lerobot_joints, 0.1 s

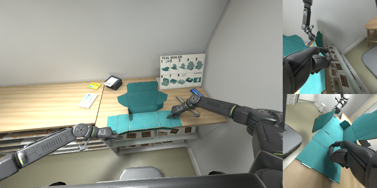R joints 60 55 -95 75 127 -49 -93, 466 -269 868, 0 3 -100, 3 100 3, 0, tips 28 65 79, 24 92 102, 4 33 54, -9 32 49, -18 31 46. L joints 17 64 -57 109 99 -38 -71, 332 179 868, 2 -17 -98, -10 98 -17, 0, tips 27 -66 80, 24 -92 102, 5 -34 54, -8 -31 49, -18 -32 45. Torso joints 843. Base. Head -3 48. Camera 129 -3 1512, 67 -4 -74, -5 -100 0
{"right_j1.pos": 60.3, "right_j2.pos": 55.0, "right_j3.pos": -95.1, "right_j4.pos": 75.3, "right_j5.pos": 127.4, "right_j6.pos": -49.5, "right_j7.pos": -93.5, "right_grip.pos": 0, "right_thumb_x.pos": 27.5, "right_thumb_y.pos": 65.4, "right_thumb_z.pos": 79.4, "right_index_x.pos": 24.1, "right_index_y.pos": 92.0, "right_index_z.pos": 102.1, "right_middle_x.pos": 4.4, "right_middle_y.pos": 33.4, "right_middle_z.pos": 54.2, "right_ring_x.pos": -8.6, "right_ring_y.pos": 31.6, "right_ring_z.pos": 49.2, "right_little_x.pos": -18.0, "right_little_y.pos": 31.5, "right_little_z.pos": 45.8, "left_j1.pos": 16.6, "left_j2.pos": 63.5, "left_j3.pos": -57.0, "left_j4.pos": 109.5, "left_j5.pos": 98.7, "left_j6.pos": -38.0, "left_j7.pos": -70.8, "left_grip.pos": 0, "left_thumb_x.pos": 27.3, "left_thumb_y.pos": -65.5, "left_thumb_z.pos": 79.5, "left_index_x.pos": 24.3, "left_index_y.pos": -91.7, "left_index_z.pos": 101.8, "left_middle_x.pos": 4.8, "left_middle_y.pos": -34.0, "left_middle_z.pos": 53.6, "left_ring_x.pos": -8.4, "left_ring_y.pos": -31.4, "left_ring_z.pos": 49.5, "left_little_x.pos": -18.1, "left_little_y.pos": -32.0, "left_little_z.pos": 45.4, "t1.pos": 842.9, "forward.pos": 0.0, "left.pos": 0.0, "turn_left.pos": 0.0, "pan.pos": -3.0, "tilt.pos": 48.0}

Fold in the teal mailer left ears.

{"right_j1.pos": 60.6, "right_j2.pos": 54.5, "right_j3.pos": -96.2, "right_j4.pos": 75.2, "right_j5.pos": 125.5, "right_j6.pos": -48.3, "right_j7.pos": -92.1, "right_grip.pos": 0, "right_thumb_x.pos": 27.6, "right_thumb_y.pos": 65.7, "right_thumb_z.pos": 79.4, "right_index_x.pos": 22.6, "right_index_y.pos": 80.5, "right_index_z.pos": 105.2, "right_middle_x.pos": 4.4, "right_middle_y.pos": 33.4, "right_middle_z.pos": 54.1, "right_ring_x.pos": -8.6, "right_ring_y.pos": 32.5, "right_ring_z.pos": 49.1, "right_little_x.pos": -17.8, "right_little_y.pos": 31.3, "right_little_z.pos": 46.4, "left_j1.pos": 17.9, "left_j2.pos": 61.1, "left_j3.pos": -57.7, "left_j4.pos": 108.4, "left_j5.pos": 96.2, "left_j6.pos": -38.5, "left_j7.pos": -68.5, "left_grip.pos": 0, "left_thumb_x.pos": 27.2, "left_thumb_y.pos": -65.2, "left_thumb_z.pos": 79.5, "left_index_x.pos": 24.4, "left_index_y.pos": -92.3, "left_index_z.pos": 101.3, "left_middle_x.pos": 4.8, "left_middle_y.pos": -34.0, "left_middle_z.pos": 53.6, "left_ring_x.pos": -8.5, "left_ring_y.pos": -31.4, "left_ring_z.pos": 49.6, "left_little_x.pos": -18.0, "left_little_y.pos": -32.0, "left_little_z.pos": 45.2, "t1.pos": 842.3, "forward.pos": 0.1, "left.pos": -0.2, "turn_left.pos": 0.0, "pan.pos": -3.1, "tilt.pos": 48.0}
